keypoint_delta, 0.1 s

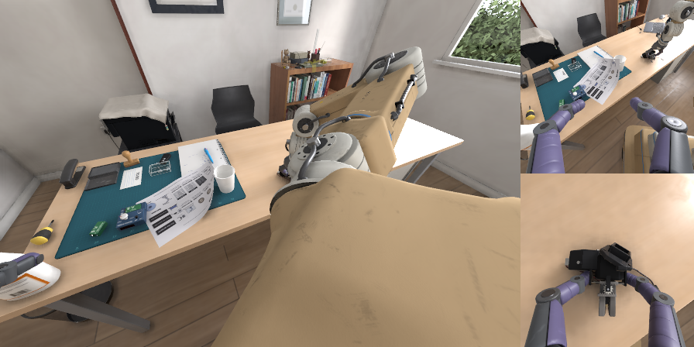R 142 498 543, 8 91 41, 98 0 -19, 45, tips 0 -30 146, 0 31 146. L -305 202 84, 16 57 80, 98 2 -20, 67, tips 0 42 146, 0 -42 146. Camera 531, 0 67 74, 100 0 0

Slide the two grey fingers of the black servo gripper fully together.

R500500500514499498485500503t500524491i500465486 L500500500504500499496500501t500500500i500500500
